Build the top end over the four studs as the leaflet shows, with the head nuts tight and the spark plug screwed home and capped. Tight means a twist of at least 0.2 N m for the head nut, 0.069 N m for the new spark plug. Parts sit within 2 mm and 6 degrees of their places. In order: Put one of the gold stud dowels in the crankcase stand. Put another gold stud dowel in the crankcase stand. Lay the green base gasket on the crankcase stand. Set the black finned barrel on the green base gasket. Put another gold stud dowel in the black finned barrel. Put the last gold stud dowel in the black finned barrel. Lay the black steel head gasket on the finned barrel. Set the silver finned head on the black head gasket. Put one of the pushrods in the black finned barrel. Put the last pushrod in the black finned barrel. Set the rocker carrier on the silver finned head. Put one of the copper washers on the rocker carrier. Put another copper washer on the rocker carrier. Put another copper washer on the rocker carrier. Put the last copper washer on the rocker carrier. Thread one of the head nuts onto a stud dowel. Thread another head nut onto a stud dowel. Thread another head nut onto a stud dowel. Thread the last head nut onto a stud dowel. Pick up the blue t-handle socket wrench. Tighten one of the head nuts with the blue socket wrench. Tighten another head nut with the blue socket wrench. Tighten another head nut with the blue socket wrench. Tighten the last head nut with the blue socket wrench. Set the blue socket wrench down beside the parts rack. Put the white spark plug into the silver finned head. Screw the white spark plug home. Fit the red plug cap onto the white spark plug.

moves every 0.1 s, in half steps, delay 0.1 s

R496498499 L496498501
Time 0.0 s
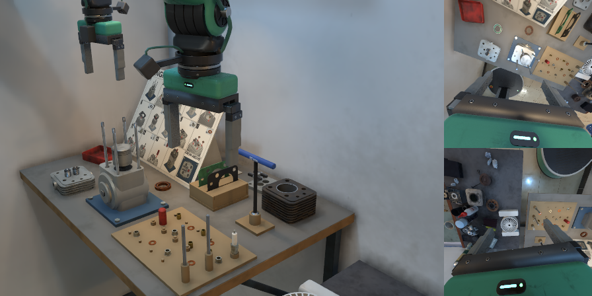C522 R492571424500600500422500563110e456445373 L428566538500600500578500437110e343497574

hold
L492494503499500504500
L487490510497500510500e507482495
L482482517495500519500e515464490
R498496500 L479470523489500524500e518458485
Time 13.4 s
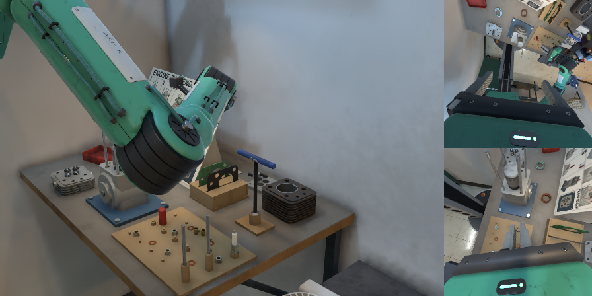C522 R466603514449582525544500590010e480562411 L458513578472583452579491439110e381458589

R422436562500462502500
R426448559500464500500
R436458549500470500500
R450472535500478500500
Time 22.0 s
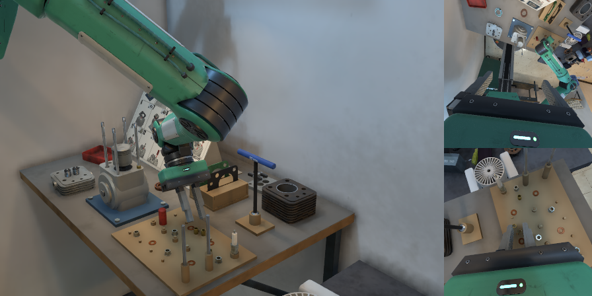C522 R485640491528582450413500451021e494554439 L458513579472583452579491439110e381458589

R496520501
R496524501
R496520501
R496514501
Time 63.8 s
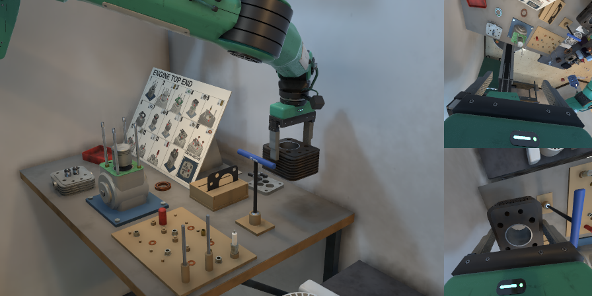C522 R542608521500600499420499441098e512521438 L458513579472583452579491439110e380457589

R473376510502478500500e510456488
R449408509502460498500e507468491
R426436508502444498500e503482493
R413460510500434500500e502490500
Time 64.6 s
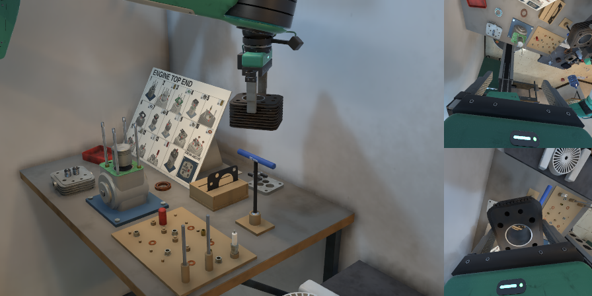C522 R519581524500600500477500403098e514511432 L458513579472583452579491439110e381457589

R409482513500428500500e502504526
R409482511500428500500e502504528
R408482509500428500500e502504528
R408480507500428502500e501504532
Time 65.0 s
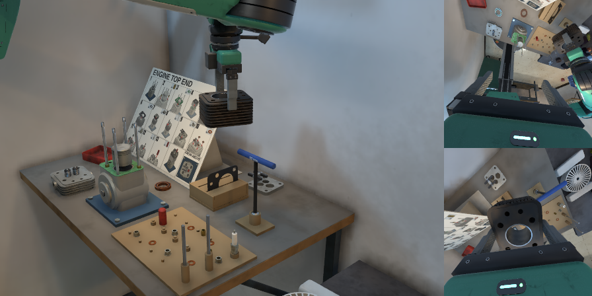C522 R500580527501600500532500405098e514511436 L458513579472583452579491439110e381457589

R408480509500428502500e501500538
R413480510500428500500e502500542
R413480510500428500500e500504546
R410478509500428500500e499506549
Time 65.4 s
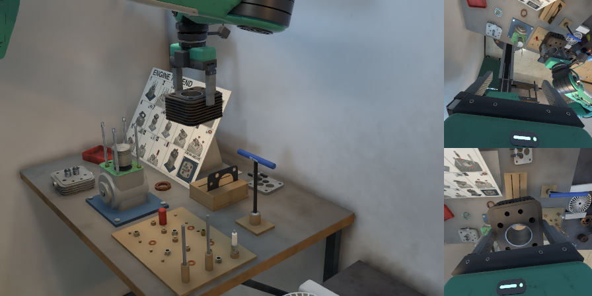C522 R481579529500600500578500437098e514512443 L458513579472583452579491439110e381457589

R408480507500428500500e497504553
R408482507502428500500e494504557
R410484507502428500500e493502562
R408484509500428500500e490504570
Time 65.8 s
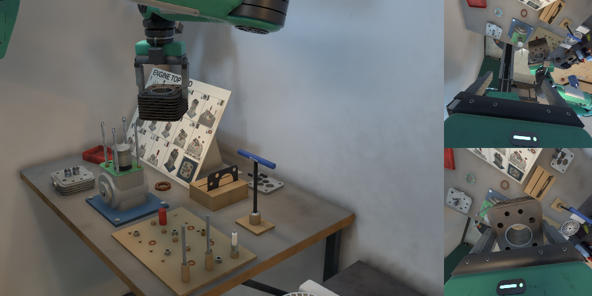C522 R462577531500600500599500488098e514514454 L458513579472583452579491439110e381457589

R409482511498430502500e486502575
R415482510500434502500e482498573
R424482507500440500500e483500565
R442488502500454500500e485504549
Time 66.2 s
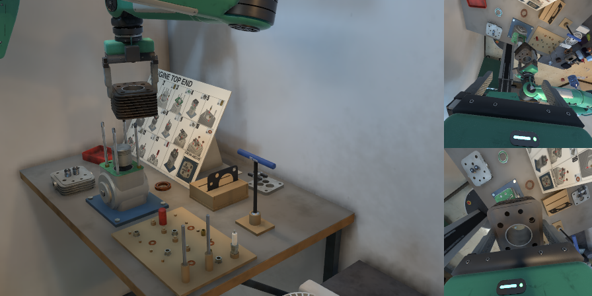C522 R443576533500600500591500540098e511515470 L458513579472583452579491439110e381457589

R460498502500470500500e489502534
R478508499500484500500e492506517
R490512499e497510505
R498506498e498504500
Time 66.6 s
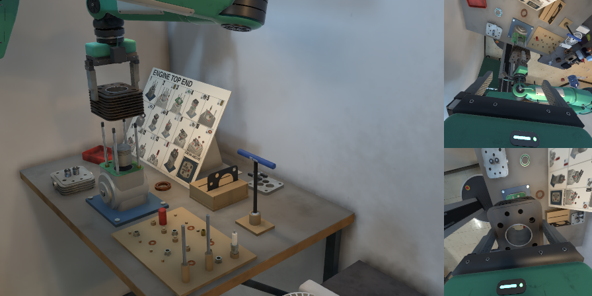C522 R434578534500600500578500563098e508517478 L458513579472583452579491439110e381457589

Re500498500
hold
hold
hold
hold
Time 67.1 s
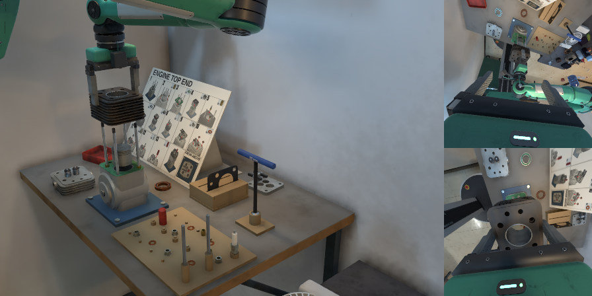C522 R434580534500600500578500563098e507518477 L458513579472583452579491439110e381457589

hold
R496490501502500500500
R494494501
R492498501
R490498501
R492496501
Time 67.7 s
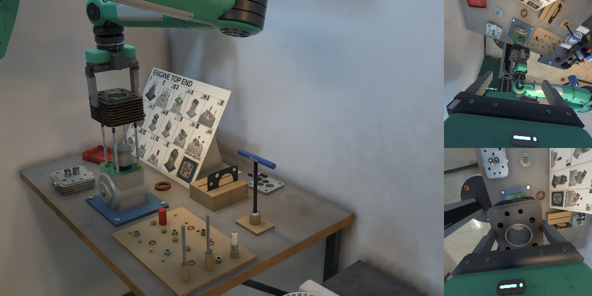C522 R434581534500600500578500563098e507519478 L458513579472583452579491439110e381457589

R494494501
R496496501
R496496499
R496496499
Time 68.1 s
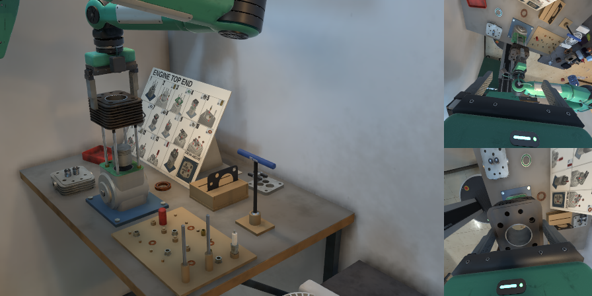C522 R434583534500600500578500563098e507520478 L458513579472583452579491439110e381457589

R496486501
hold
hold
hold
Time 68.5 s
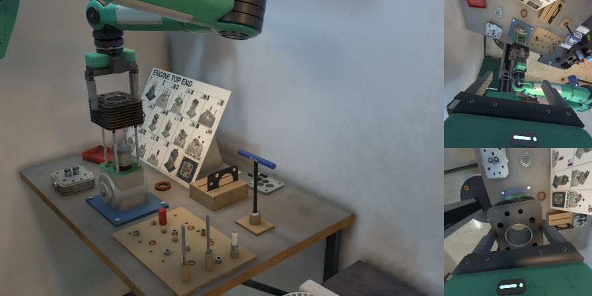C522 R434583534500600500578500563098e507520478 L458513579472583452579491439110e381457589

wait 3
R498490500
R496490501
R494490501
hold
R494488499
hold
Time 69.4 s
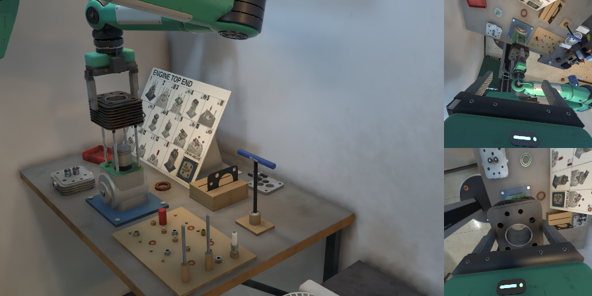C522 R433583534500600500578500563098e506520479 L458513579472583452579491439110e381457589

R495490497
hold
R498490498
hold
R498490500
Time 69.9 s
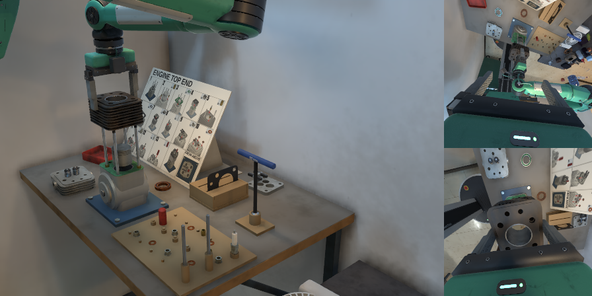C522 R434583534500600500578500563098e507520478 L458513579472583452579491439110e381457589

R496488501
R494486501
hold
R494488501502500500500
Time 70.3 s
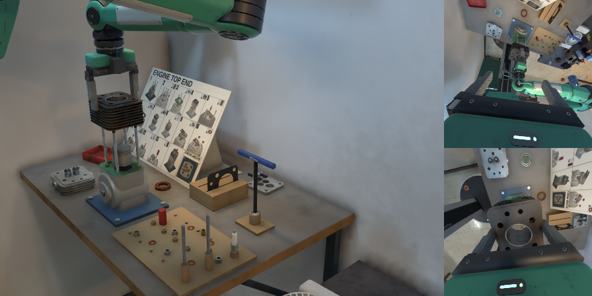C522 R434583534500600500578500563098e506520478 L458513579472583452579491439110e381457589

hold
hold
hold
R496490501
hold
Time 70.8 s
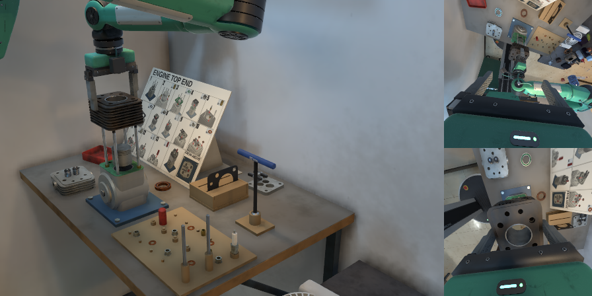C522 R434583534501600500578499563098e506520479 L458513579472583452579491439110e381457589

R496492501
R496492501
R496492501
hold
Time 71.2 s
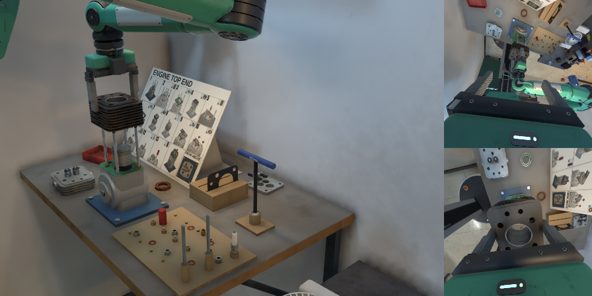C522 R434584534500600500578499563098e506520478 L458513579472583452579491439110e381457589

hold
hold
R496498501
R496510501
R498530500
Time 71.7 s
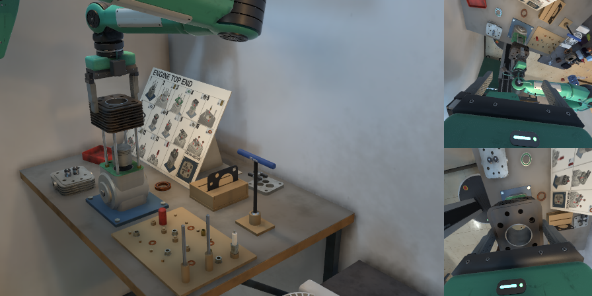C522 R434585534500600500578499563098e506521478 L458513579472583452579491439110e381457589

R498544498
R498552498
R498552498
R496548499
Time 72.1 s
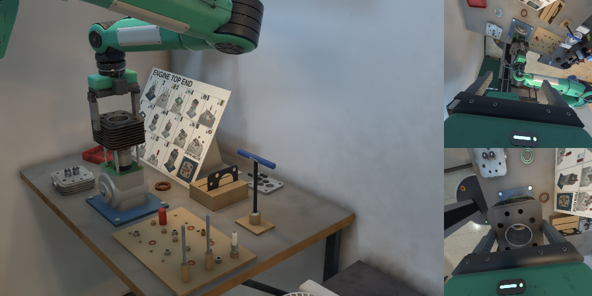C522 R434598534500600501578500563098e505526477 L458513579472583452579491439110e381457589

R495546497
R496534499
R496518499
R496502499
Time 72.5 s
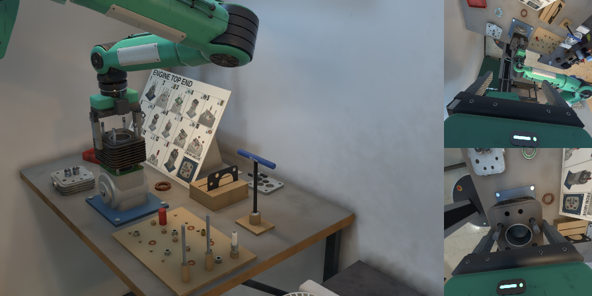C522 R434609534500600501578499563098e503532476 L458513579472583452579491439110e381457589

hold
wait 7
R496490499
R496492501
R496494501
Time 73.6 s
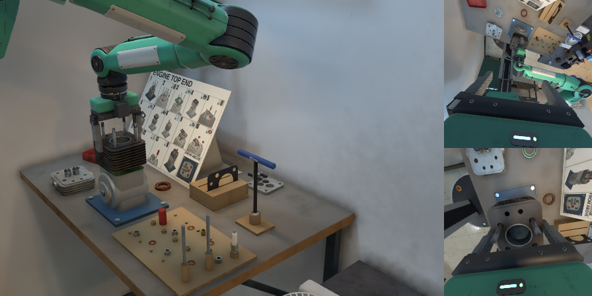C522 R434610534500600501578499563098e502533476 L458513579472583452579491439110e381457589

R498496500
R498498500
R498500500
R496498501
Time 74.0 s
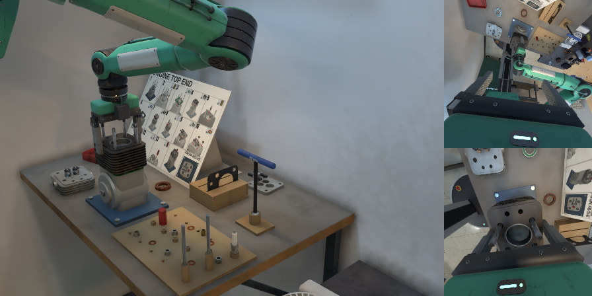C522 R434612534500600501578500563098e502534476 L458513579472583452579491439110e381457589

R496494499
R496492499
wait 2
R498488498
hold
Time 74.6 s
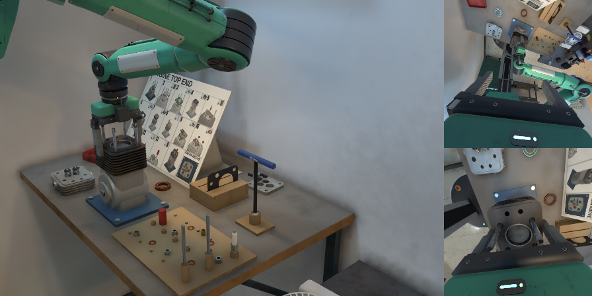C522 R434613534500600500578500563098e502534476 L458513579472583452579491439110e381457589

hold
R496488501
R496498501500500500514
hold
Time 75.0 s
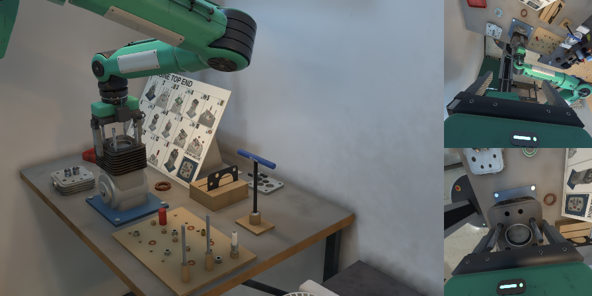C522 R434613534500600501578500563100e502534476 L458513579472583452579491439110e381457589

hold
hold
hold
hold
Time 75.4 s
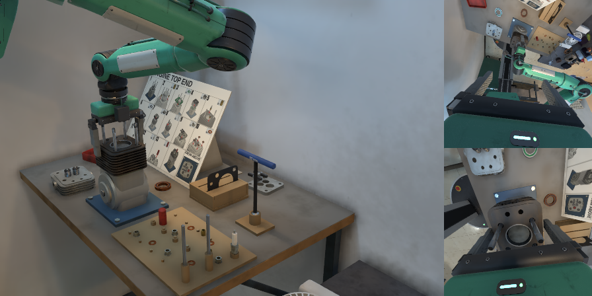C522 R433613534500600501578500563110e502534476 L458513579472583452579491439110e381457589

hold
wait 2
R498488500
R496474501
R496446501
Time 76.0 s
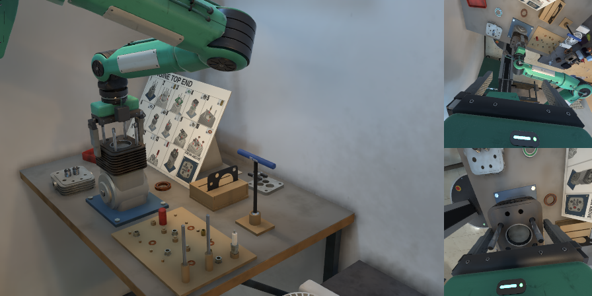C522 R434612534500600501578500563110e502534476 L458513579472583452579491439110e381457589

R498418500
R502398498500502500500
R507398491500506500460
R519424479500512500460
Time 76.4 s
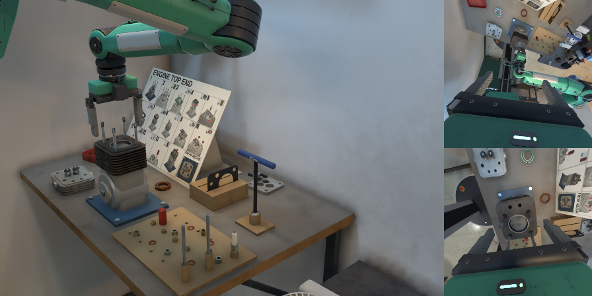C522 R434597534500600501578499562110e505526476 L458513579472583452579491439110e381457589

R538460468498522500460
R560500453498534500460
R576530439500542500464
R587550429500546500500
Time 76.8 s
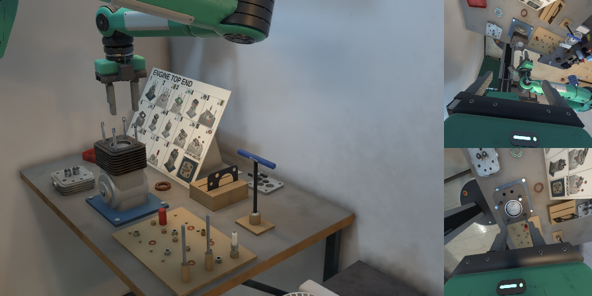C522 R442587528500600501587500549035e510520465 L458513579472583452579491439110e381457589

R590556425498550500500
R592558424498552498500
R592558424500552498500
R592556424500552498500
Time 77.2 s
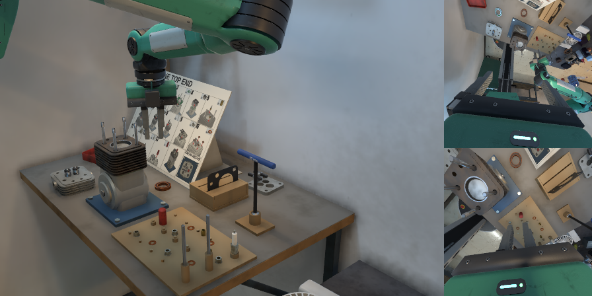C522 R465601510500600500600500509021e512518432 L458513578472583452579491439110e381457589

R591556427500552500500
R580564436500544500500
R563574449500536498500
R542584466500524498500
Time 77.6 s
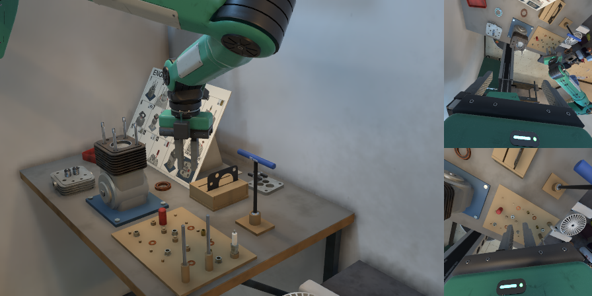C522 R482613497499600500597501476021e510516418 L458513578472583452579491439110e381457589

R522588483500514500500
R507588493
R499582496e497538533
R495560497
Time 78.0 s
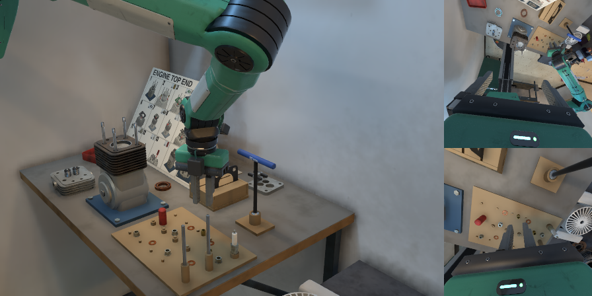C522 R488632492499600500593501464021e508522419 L458513579472583452579491439110e381458589

R496534499
R496514499
hold
hold
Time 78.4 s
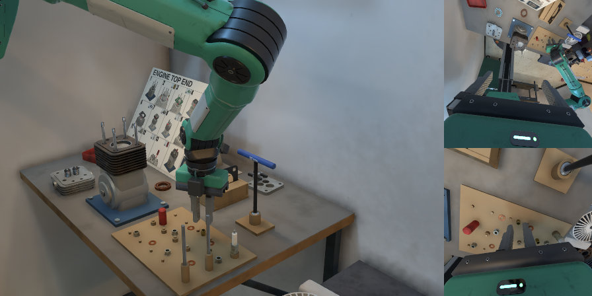C522 R488642491500600500593500464021e507527423 L458513578472583452579491439110e381457589

hold
hold
R498506498
R498514498
R498520498
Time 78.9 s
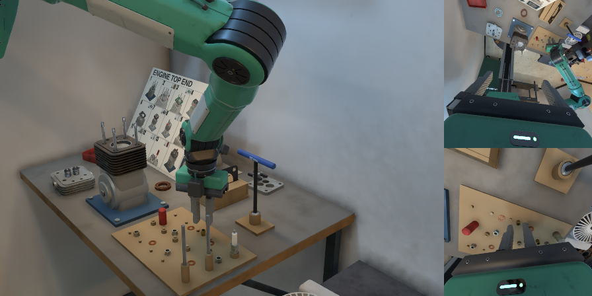C522 R488643491500600500593500464021e507527423 L458513579472583452579491439110e381458589

R498524498
R498522498
R498514498
R498506500
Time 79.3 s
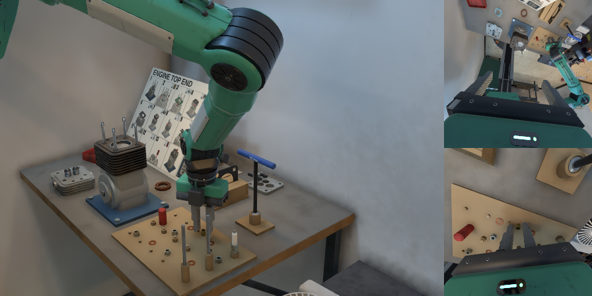C522 R488648491500600500593500465021e507530424 L458513579472583452579491439110e381458589

hold
hold
R498496498500502498487
hold
